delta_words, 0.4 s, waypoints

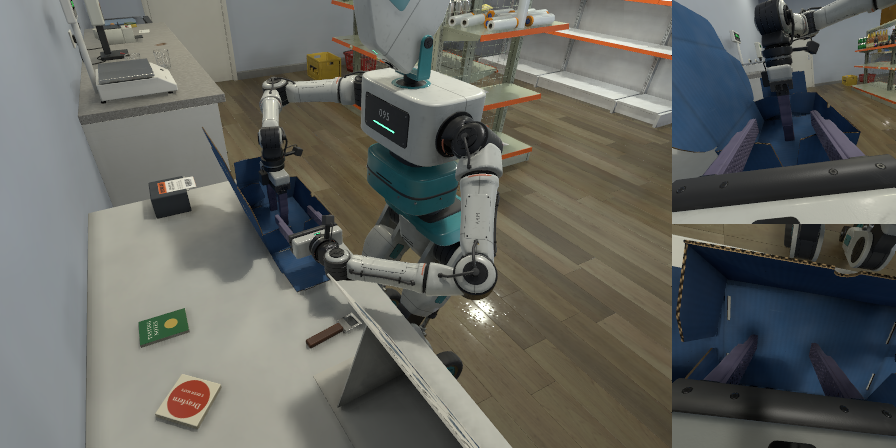R -192 727 1080, -1 100 0, 47 0 -89, 85. L -125 644 949, -46 7 88, 89 1 46, 86. Base. Camera 1522, -1 58 81, 100 1 0

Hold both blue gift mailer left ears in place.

R right 1 down 10 away 2 tipaway 0 open 1 L down 14 tipright 1 close 17
